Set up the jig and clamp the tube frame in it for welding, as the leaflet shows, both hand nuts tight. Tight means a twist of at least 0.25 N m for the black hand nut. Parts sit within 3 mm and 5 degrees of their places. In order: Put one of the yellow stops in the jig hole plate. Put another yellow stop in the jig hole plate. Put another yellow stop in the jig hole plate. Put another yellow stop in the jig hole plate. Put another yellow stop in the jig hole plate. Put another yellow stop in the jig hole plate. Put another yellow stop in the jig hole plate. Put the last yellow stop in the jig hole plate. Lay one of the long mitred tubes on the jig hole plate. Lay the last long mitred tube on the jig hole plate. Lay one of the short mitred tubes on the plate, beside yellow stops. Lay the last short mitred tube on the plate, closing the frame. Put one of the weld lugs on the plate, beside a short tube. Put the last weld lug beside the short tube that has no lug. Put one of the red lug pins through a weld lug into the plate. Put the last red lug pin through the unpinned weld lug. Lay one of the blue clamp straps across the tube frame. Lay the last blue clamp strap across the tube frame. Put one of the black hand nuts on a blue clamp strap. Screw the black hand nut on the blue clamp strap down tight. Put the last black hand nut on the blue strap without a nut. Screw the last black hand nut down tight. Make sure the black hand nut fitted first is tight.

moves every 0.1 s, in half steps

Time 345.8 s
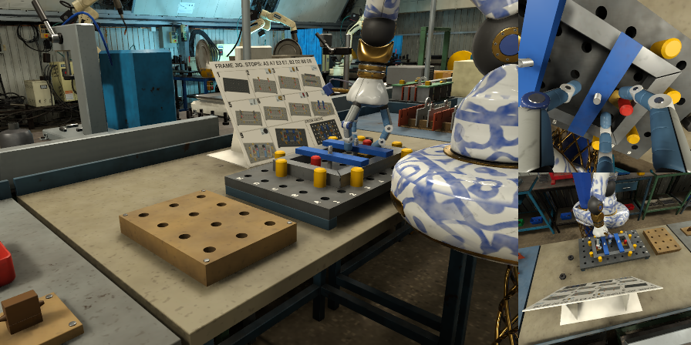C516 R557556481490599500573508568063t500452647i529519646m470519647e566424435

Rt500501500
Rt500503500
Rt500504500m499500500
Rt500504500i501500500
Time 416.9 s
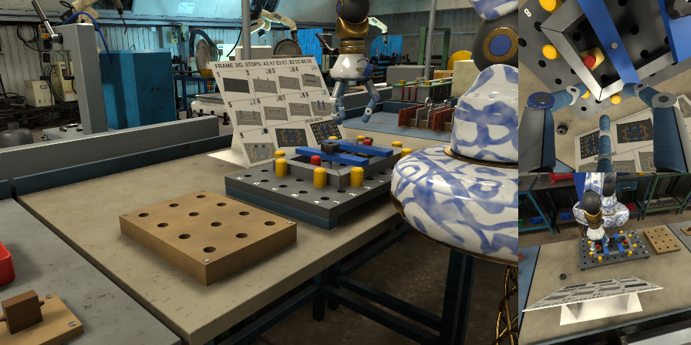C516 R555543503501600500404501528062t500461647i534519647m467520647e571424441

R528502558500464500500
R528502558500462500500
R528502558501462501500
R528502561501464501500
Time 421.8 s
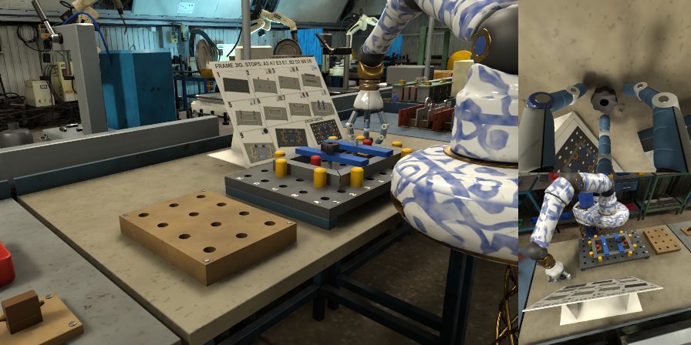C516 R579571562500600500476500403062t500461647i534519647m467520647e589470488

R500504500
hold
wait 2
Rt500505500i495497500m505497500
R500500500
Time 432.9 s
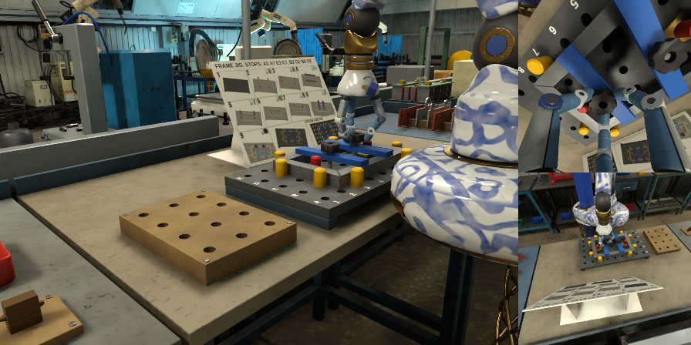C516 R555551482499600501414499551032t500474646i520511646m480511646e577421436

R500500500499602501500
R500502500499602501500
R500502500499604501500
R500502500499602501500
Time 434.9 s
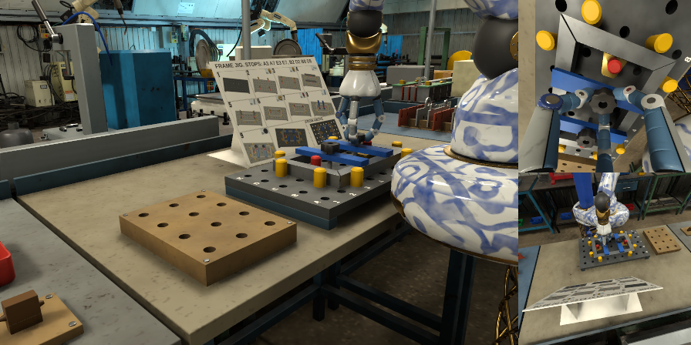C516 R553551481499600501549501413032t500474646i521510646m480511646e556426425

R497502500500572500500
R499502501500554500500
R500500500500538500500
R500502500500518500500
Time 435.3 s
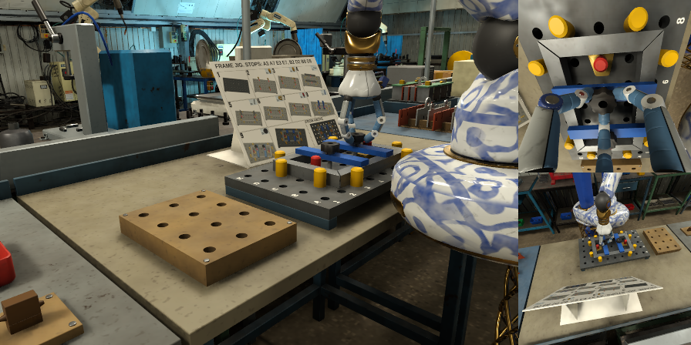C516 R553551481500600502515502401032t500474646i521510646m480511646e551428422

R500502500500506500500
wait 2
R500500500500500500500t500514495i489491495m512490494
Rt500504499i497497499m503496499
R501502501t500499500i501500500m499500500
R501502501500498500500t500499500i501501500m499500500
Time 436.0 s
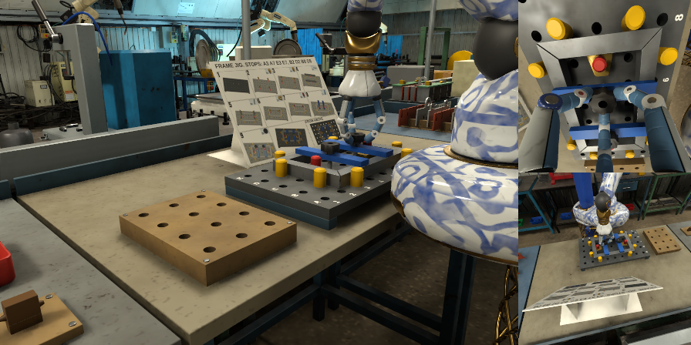C516 R553551481500600502514502401035t500472646i522511647m479512646e551428422

Rt500498500i501501500m499501500
Rt500498500i502501500m498501500
Rt500494500i507504500m493504500
Rt500492500i509506500m490506500
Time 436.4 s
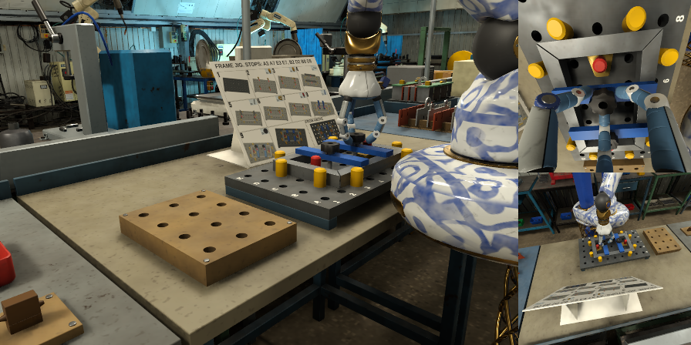C516 R553552481500600502514502401045t500468646i526514647m475514647e551428422

Rt500495500i507505500m492505500
hold
Rm499501500
hold
R499498501
R499496501
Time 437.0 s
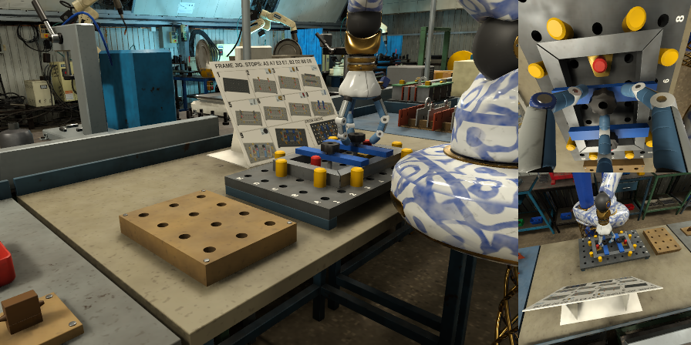C516 R553552481500600502514502401056t500464646i531518647m469518647e551428422

R499494501499500501500
R499496501
R500496503499496499500
R499498501499482499500
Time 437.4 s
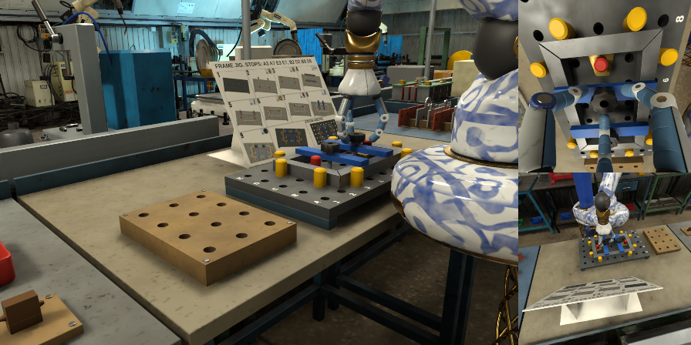C516 R553551482499600501515501401056t500464646i531518647m469518647e551428422

R500500500500464500500
R500500500500442500500
R500500500500422500500
R500498500500406500500
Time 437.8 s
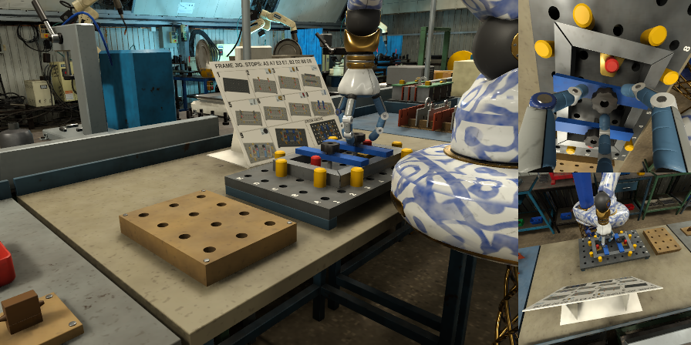C516 R552551481499600500552500414056t500464646i531518647m469518647e555426424

R501498499500398500500
R501498499500392500500
R500500500501392501500
R499500501501392501500
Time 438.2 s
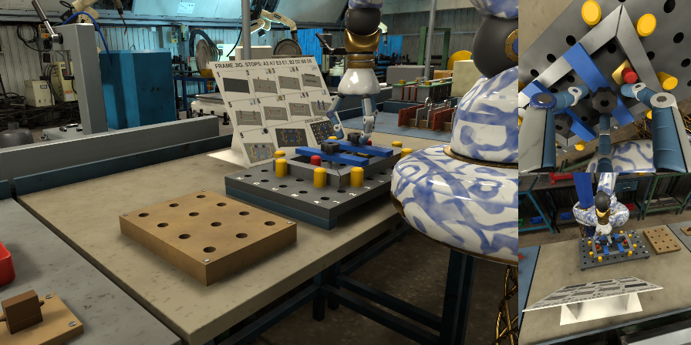C516 R553551480499600500596501473056t500464646i531518647m469518647e561423427

R500500500501392499500
R500500500501392499500
R500500500500392500500
R500500500500392500500
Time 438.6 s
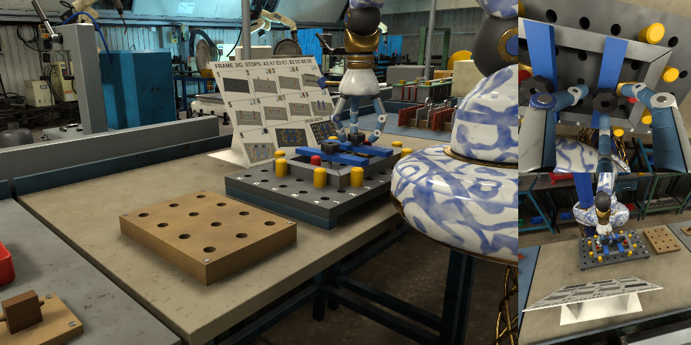C516 R554551479500600500587500549056t500464646i531518647m469518647e566422430

R500500500500392500500
R500500500500392500500
R500498500500392500500
R500498500500392500500
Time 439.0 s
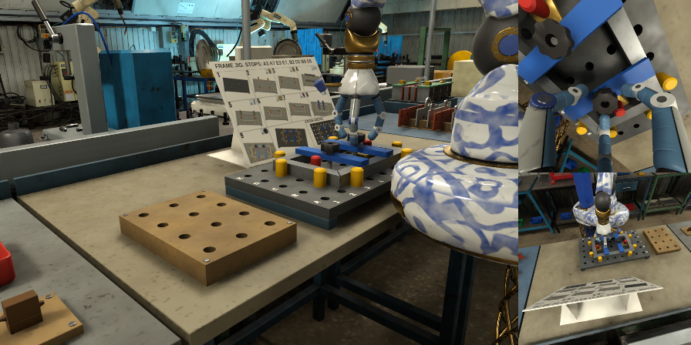C516 R555551480499600500527500596056t500464646i531518647m469518647e570421432

R500500500500392500500
R500502500500390500500
R501500501501390499500
R500500500501392499500
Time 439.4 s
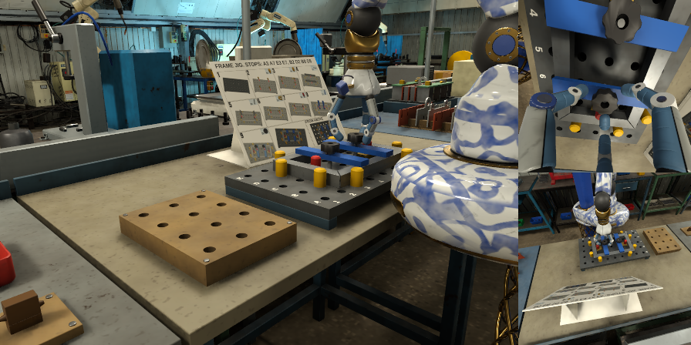C516 R556551481500600501451499587056t500464646i531518647m469518647e574421434

R500500500500394500500
R499500501500392500500
R500498503500392500500
R500498500501392499500
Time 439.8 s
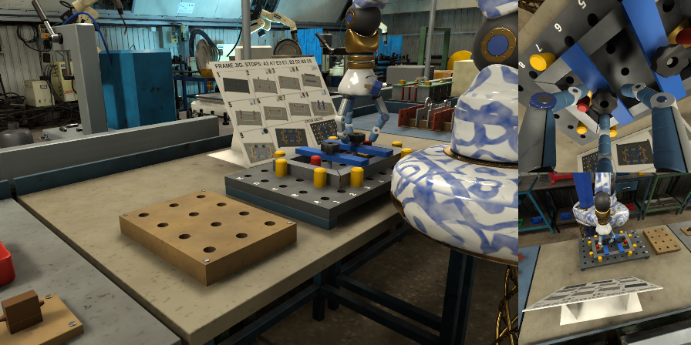C516 R555551482499600500404499528056t500464646i531518647m469518647e577421435

R500498500501390499500
R499500499500390500500
R500500500500392500500
R500500500501392499500
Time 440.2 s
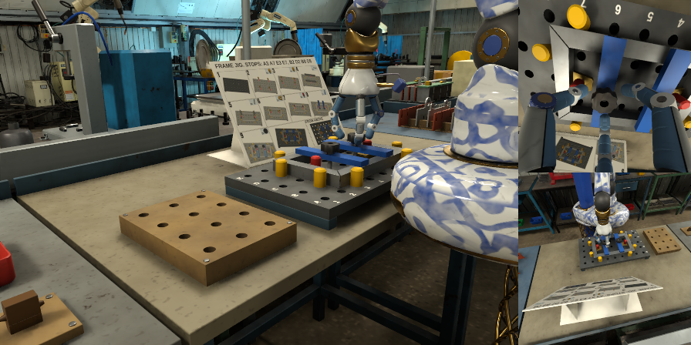C516 R554551483499600501412500452056t500464646i531518647m469518647e580421437

R500498500501392499500
R500500500500392500500
R500500500500392500500
R500500500500390500500
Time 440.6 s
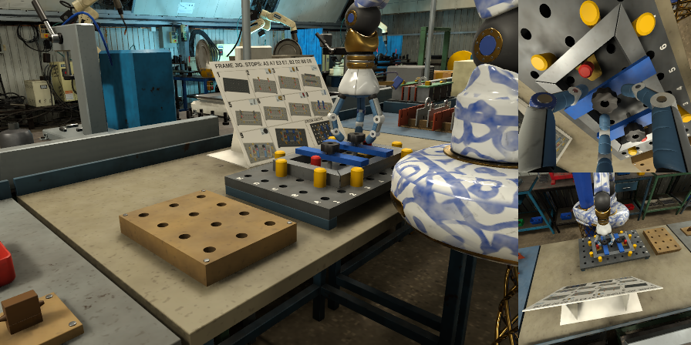C516 R553551482499600501472500404056t500464646i531518647m469518647e582421438

R501500499501394499500
R501500499501404499500
R500500500500414500500e522502512
R500500500500434500500e528504517
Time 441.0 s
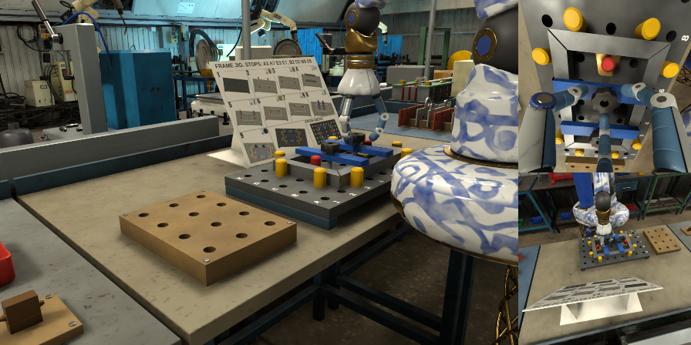C516 R552551481500600501541501409056t500464646i531518647m469518647e585421440

R500500500500454500500e526504516
R500500500500476500500
hold
hold
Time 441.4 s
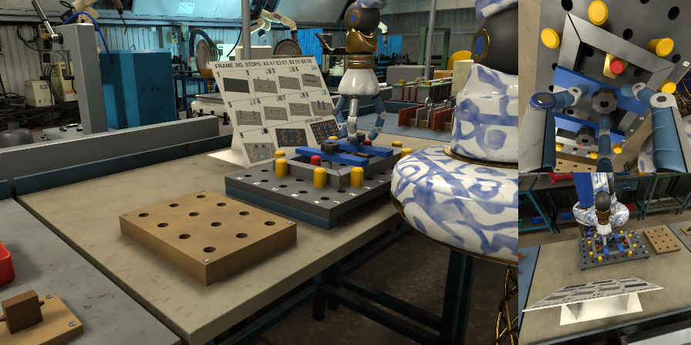C516 R552551481500600501559501419056t500464646i531518647m469518647e589422442

Ri499500500
Rt500505500i495498500m504497500
hold
Rt500505500i496497500m504497500
Rt500505500i496497500m504498500
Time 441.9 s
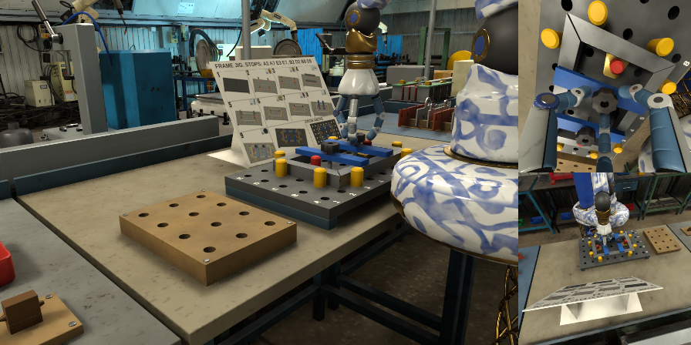C516 R552551481500600501559501419047t500469646i527516647m472516647e589422442

Rt500504500i496497500m504498500
Rt500504500i495498500m504498500
Rt500504500i495498500m504498500
Rt500505500i495498500m504498500
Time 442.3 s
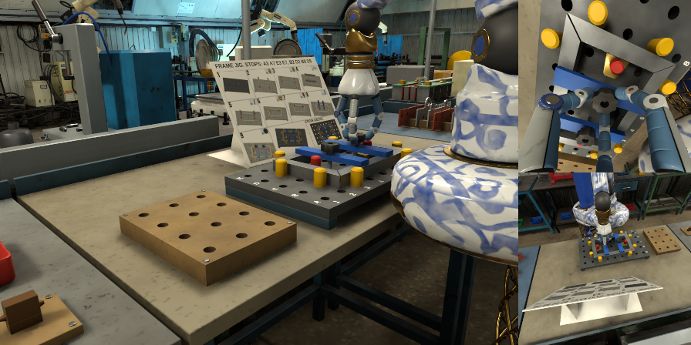C516 R552551481500600501559501419036t500474647i522513647m477513647e589422442

Rt500499500i500499500m504498500
Rt500505498i494496497m506496497
Rt500513495i484491492m515491493
Rt500515494i482490491m517490492
Rm516491492e510500504
R501498499
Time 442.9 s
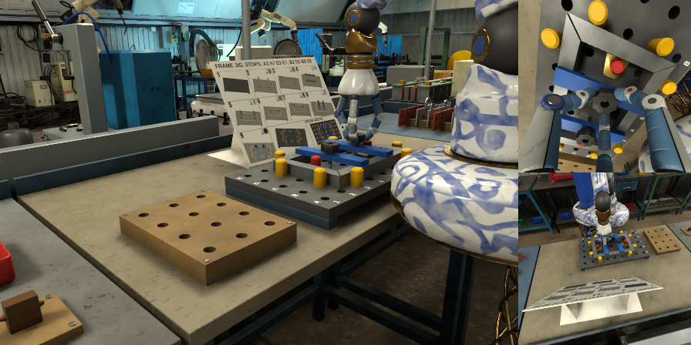C516 R552551481500600501559501419033t500476646i521512646m479512646e589422443

hold
Rt500514494i482489491m517491492
Rt500516493i479488489m519490490
Rt500517492i478487488m521489489
R500498500500508500500t500519491i476486486m523488487e506500503
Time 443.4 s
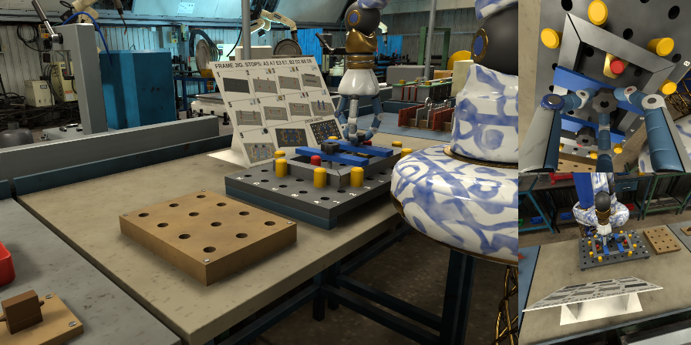C516 R552551481500600501559501419032t500476646i521512646m479512646e590422443

R500498500500522500500e510500504
R500498500500540500500e504500501
R500498500499558501500
R500498500499576501500
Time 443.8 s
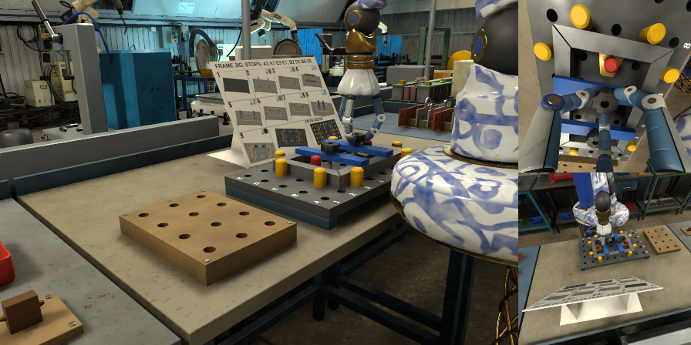C516 R552551481499600501536501407032t500476646i521512646m479512646e590422443

R500498500500592500500
R500498500500602500500
R499498499500606500500
R499498499500606500500
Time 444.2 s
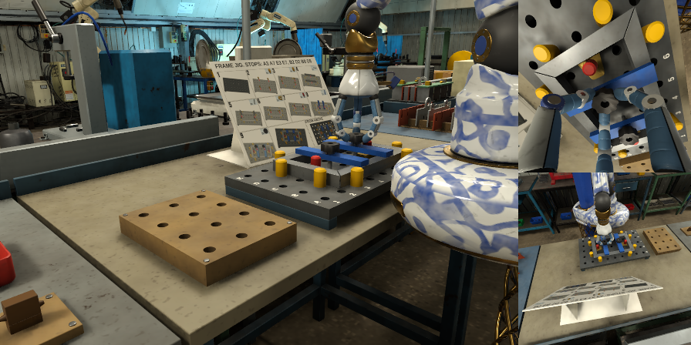C516 R553551482500600501466501406032t500476646i521512646m479512646e587421441

R499498499500604500500
R499498499499606501500
R499498499499606501500
R499498499500606500500
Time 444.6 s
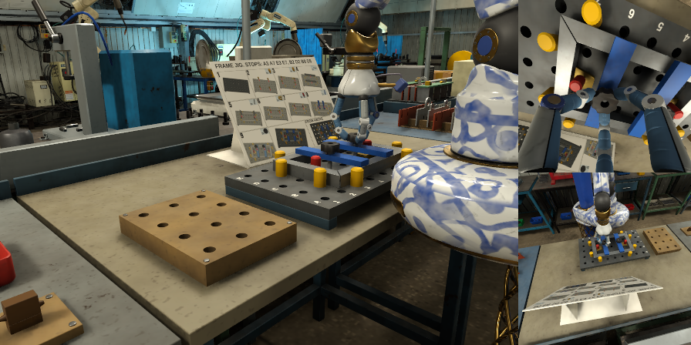C516 R554551483500600500411500455032t500476646i521511646m479511646e583421439

R499498499500604500500
R499498499500604500500
R499498499499606501500
R499498499499606501500
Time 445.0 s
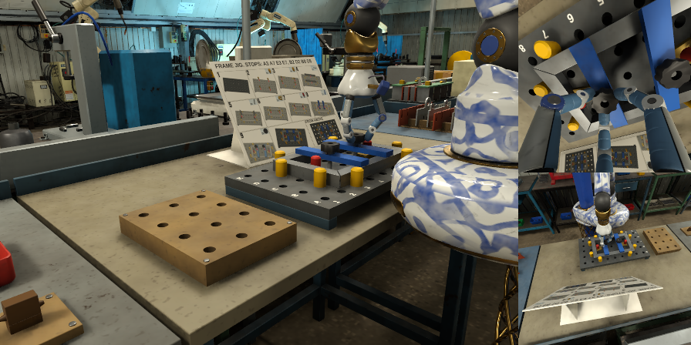C516 R555551482500600500404500528032t500476646i521512646m479511646e580421438

R499498499500606500500
R499498499500606500500
R499498499500606500500
R499498499500606500500
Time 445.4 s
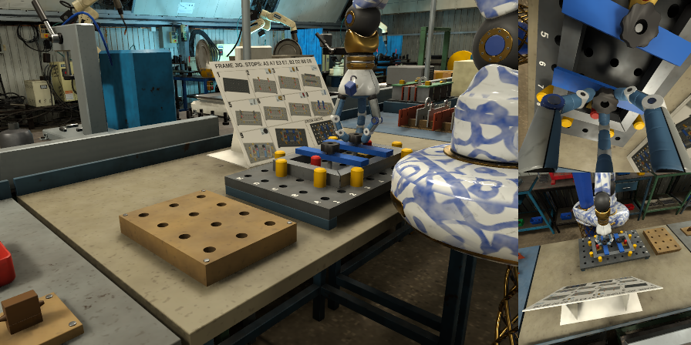C516 R556551481500600500450500587032t500476646i520512646m479511646e577421436

R499498499500606500500
R499498499501606501500
R499498499501606501500
R497500500500606500500e491500495
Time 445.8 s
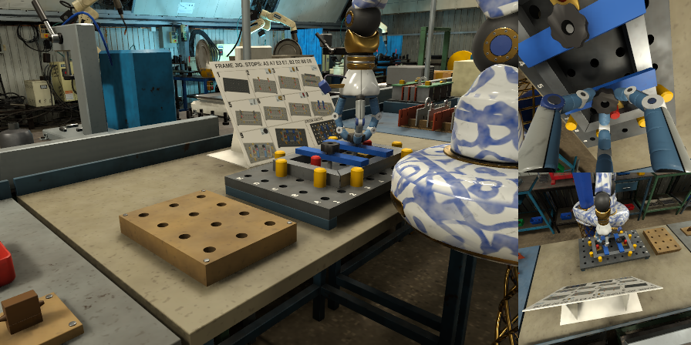C516 R555551480500600500524500597032t500476646i521512646m479512646e574421434

R497500500500606500500
R497498500500606500500
R499498501499604501500
R500498500499604501500
